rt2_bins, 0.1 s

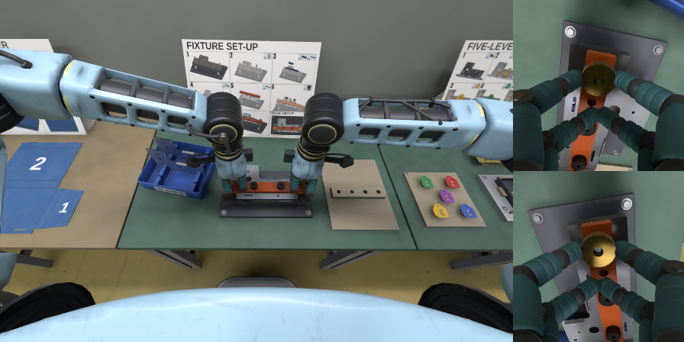R 382 -112 107, 0 0 -100, -99 15 0, 23, tips 18 -20 130, 19 20 131, -19 6 126, -19 -6 126. L 384 57 107, 0 0 -100, 98 18 0, 23, tips 18 19 130, 19 -20 131, -19 -6 126, -19 5 126. Base. Head 0 58. Camera 123 0 582, 52 0 -85, 0 -100 0

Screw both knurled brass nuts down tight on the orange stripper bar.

0 131 126 128 128 127 86 237 128 128 128 128 129 128 128 129 129 128 127 129 125 129 128 128 128 85 237 128 129 128 128 126 129 128 127 129 128 130 129 128 128 128 128 128
